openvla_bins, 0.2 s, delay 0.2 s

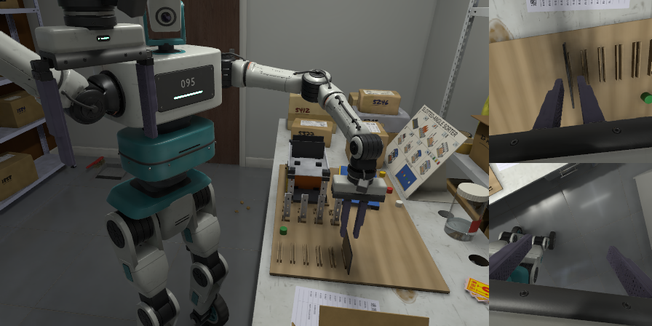R -203 -33 514, -1 90 43, -64 33 -69, 128. L 292 192 928, -2 90 44, -99 -8 11, 24. Base. Camera 684, 1 -90 -44

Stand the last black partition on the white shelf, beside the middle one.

128 128 128 128 128 128 255 129 128 128 128 128 128 47 128 128 128
